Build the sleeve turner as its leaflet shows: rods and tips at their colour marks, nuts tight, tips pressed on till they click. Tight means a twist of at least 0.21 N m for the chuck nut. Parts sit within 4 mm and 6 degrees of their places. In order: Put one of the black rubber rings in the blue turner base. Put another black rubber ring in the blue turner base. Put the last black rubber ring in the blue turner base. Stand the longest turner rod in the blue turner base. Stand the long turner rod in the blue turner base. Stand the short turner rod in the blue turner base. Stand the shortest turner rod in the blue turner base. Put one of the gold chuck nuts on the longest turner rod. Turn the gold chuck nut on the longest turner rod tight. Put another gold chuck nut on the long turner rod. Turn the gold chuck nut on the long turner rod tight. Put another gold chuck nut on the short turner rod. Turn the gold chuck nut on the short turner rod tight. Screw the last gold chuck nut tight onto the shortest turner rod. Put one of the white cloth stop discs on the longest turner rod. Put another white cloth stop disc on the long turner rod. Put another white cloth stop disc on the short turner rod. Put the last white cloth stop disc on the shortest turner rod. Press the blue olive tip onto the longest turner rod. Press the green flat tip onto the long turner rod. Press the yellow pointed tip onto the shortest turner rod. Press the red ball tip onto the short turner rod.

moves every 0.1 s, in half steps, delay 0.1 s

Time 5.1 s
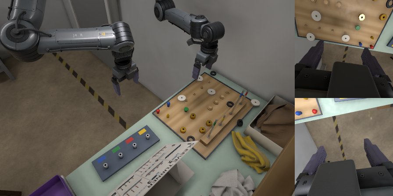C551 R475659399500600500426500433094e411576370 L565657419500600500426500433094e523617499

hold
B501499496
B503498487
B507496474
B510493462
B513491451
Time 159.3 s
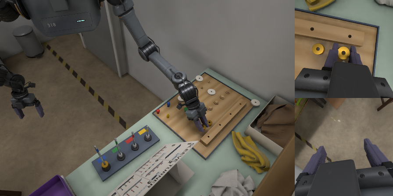C551 R346703391502597475400500494094e274608414 L568706371543577454426500432029e500664475

L416456472500502500500
L408458467
L406460465500504500500
L406460465
L406458465
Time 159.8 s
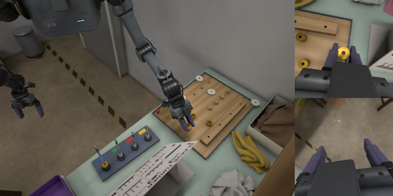C551 R345703391502597475400500494094e274608414 L546694364542577452425500434029e496666475

L408456465502502501500
L408456465502504501500
L406456465500504500500
L403458464
L401458463499504502500
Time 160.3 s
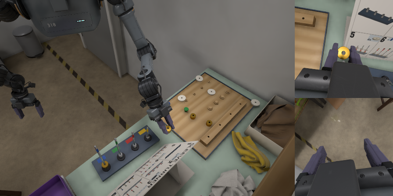C551 R345703391502597475400500494094e274608414 L519682354541578452423501436029e498663469

L402456465
L403456470500504500500
L404458471
L405458469
L406458467501504503500
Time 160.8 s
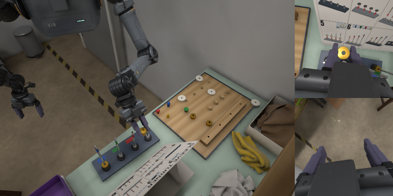C551 R346703391502597475400500494094e274608414 L492670346540577450421501438029e499657454

L409462468
L421476472500502500500
L438490477500502500500
L462504487
L480512496
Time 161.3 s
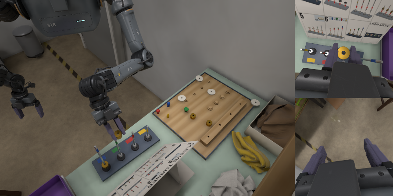C551 R345703391502597475400500494094e274608414 L469662338538578450420500440029e492651439

L492510499
hold
hold
L502506501
L501512503
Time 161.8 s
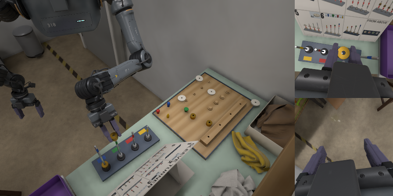C551 R346703391502597475400500494094e274608414 L467664337538578450420500440029e491651438

L501522503
L500530500
L501526498
L500516500
hold
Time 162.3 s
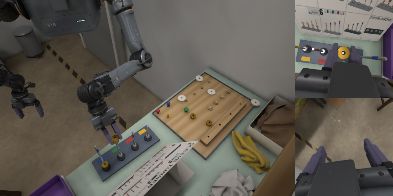C551 R345703391502597475400500494094e274608414 L467670338538578450420500440029e491652440

L500502500
hold
hold
L500508500
L500520500
L500542500
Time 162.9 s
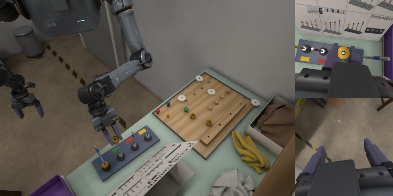C551 R346703391502597475400500494094e274608414 L467672338538578450420500440029e491652440

L502560501
L500576500
L498582499
L496584499
L496580499e498504506
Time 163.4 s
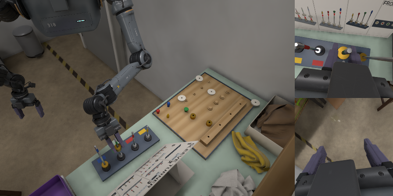C551 R346703391502597475400500494094e274608414 L467691337538578450420500440029e491655443

L496564499e499502504
L500546500e494504504
L499532502e494504504
L500520500e497502501
L501510498e497502501
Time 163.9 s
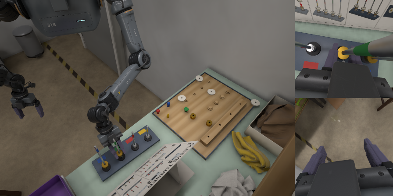C551 R345703391502597475400500494094e274608414 L467705337538578450420500440029e489656444

Le497502501
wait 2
L500504500
L502502501500500500515
L502502501500500500503
hold
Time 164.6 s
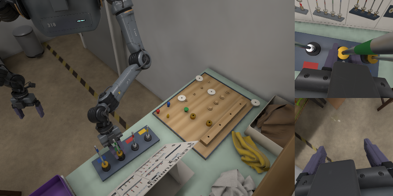C551 R346703391502597475400500494094e274608414 L467706337538578450420500440029e489656444

L496512505
L492520512
L491522516
L491522514
L488516504
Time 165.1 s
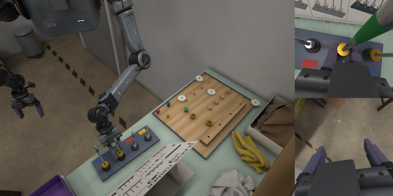C551 R346703391502597475400500494094e274608414 L465709339538578450420500440032e489657445

L490504492
L504498474
L520498460
L525496470
L518496497
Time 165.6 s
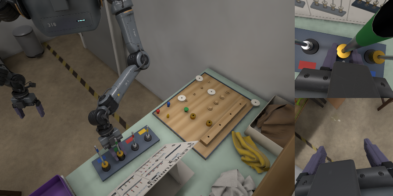C551 R346703392502597475400500494094e274608414 L466711338539578451420501439033e487656443

L498496525
L481500538
L473502523
L480502498
L499498472
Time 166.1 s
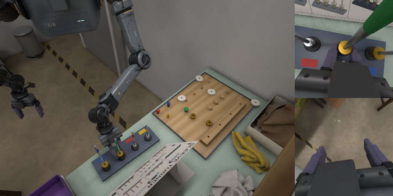C551 R345703391502597475400500494094e274608414 L465711340538578450420500440032e489657446

L518496459
L521496473
L517496499
L498498527
L480502540
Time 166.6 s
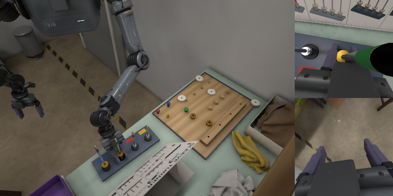C551 R345703391502597475400500494094e274608414 L468711336538578450420500440032e488657444

L475502523
L482502496
L501498471
L520496460
L524496472
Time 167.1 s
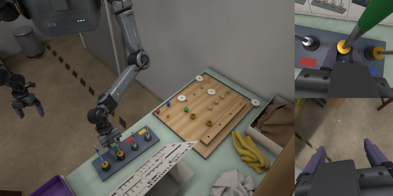C551 R346703392502597475400500494094e274608414 L466711339539578451420501439033e488657444

L517496499
L498498527
L480500540
L475502525
L480504498
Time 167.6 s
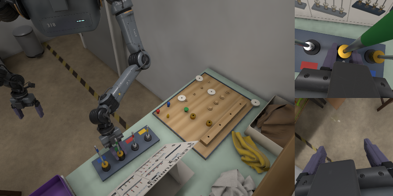C551 R345703391502597475400500494094e274608414 L466710340538578450420500440033e489657446

L501500471
L521496456
L526496473
L518496502
L499500527
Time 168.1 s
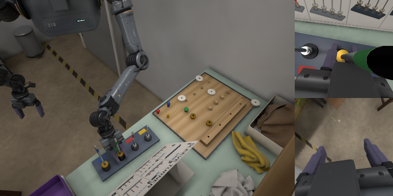C551 R346703391502597475400500494094e274608414 L468711336538578450420500440032e487657444

L485504539
L477504526
L481504500
L500502475
L520498460
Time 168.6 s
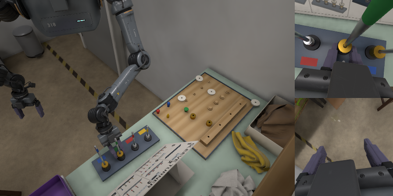C551 R346703391502597475400500494094e274608414 L465711341538578450420500440032e488657445

L525496477
L518496504
L499500529e525502519
L484502543
L489502534
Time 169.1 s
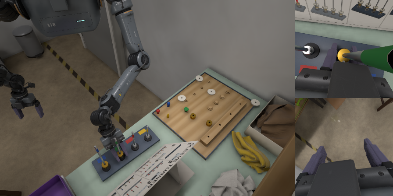C551 R345703391502597475400500494094e274608414 L467711338537578449420500440033e489657445

L501502517
hold
hold
hold
hold
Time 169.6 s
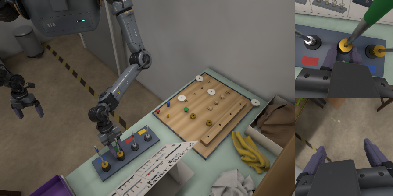C551 R345703391502597475400500494094e274608414 L465711341537578449419499441033e491657447

hold
hold
hold
hold
hold
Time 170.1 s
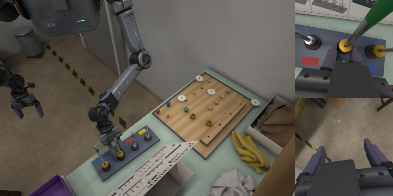C551 R345703391502597475400500494094e274608414 L465711341537578449419499441033e491657447

L499502497
L494504487
L506502470
L520500460
L523498476
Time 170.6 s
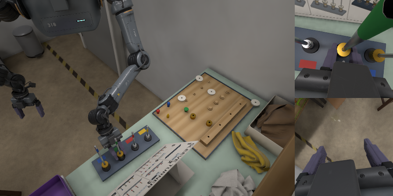C551 R346703392502597475400500494094e274608413 L467711338538578450420501440033e488657444

L518496502
L499498527
L481500538
L477500524
L484502499
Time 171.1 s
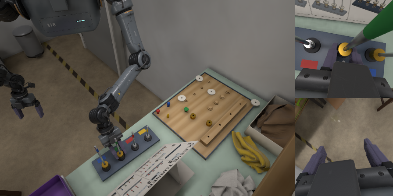C551 R345703391502597475400500494094e274608414 L466711340538578449420500440032e489657446

L501502473
L518500459
L523498476
L516496501
L498498527
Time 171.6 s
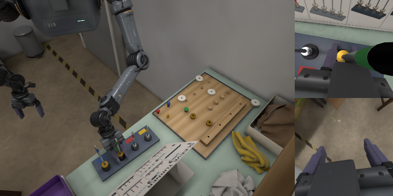C551 R346703391502597475400500494094e274608414 L469711336538578450420500440032e487656443

L482502541
L477504526
L481504500
L501500473
L522498459
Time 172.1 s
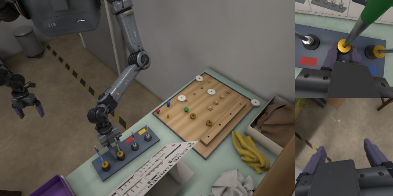C551 R346703392502597475400500494094e274608414 L464711340538578450420500440032e488657445

L526496473
L519496500
L502498526
L485500539
L477502526
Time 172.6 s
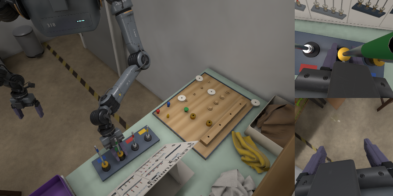C551 R345703391502597475400500494094e274608414 L468711337538578449420500440033e489657445

L481504500
L500500475
L520496460
L526494473
L520494498
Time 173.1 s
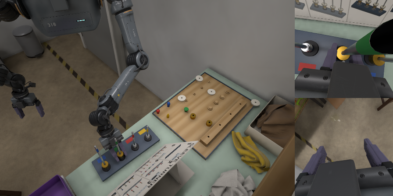C551 R346703392502597475400500494094e274608414 L468711336538578450420501440032e487657444

L498498525
L483500539
L485502533500494500500
L497502516503488499500
L505500504503478499505
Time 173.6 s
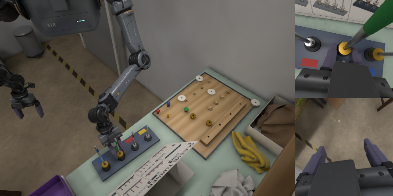C551 R345703391502597475400500494094e274608414 L466710340539577450422499438033e489657446

L509498499502470501504
L511496493500468500500
L512494489500468500500
L509494490500476500500
L502496494500484500500
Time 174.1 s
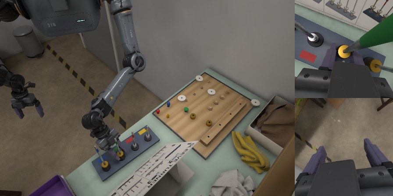C551 R346703391502597475400500494094e274608414 L468709339551578463441500419037e482654438

hold
hold
hold
L500500500500500500463
L500500500
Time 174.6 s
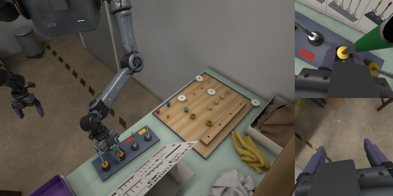C551 R346703391502597475400500494094e274608414 L467709338553578465445500417037e480653436

hold
hold
hold
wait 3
L498500499500508500500
L498500499500516500500
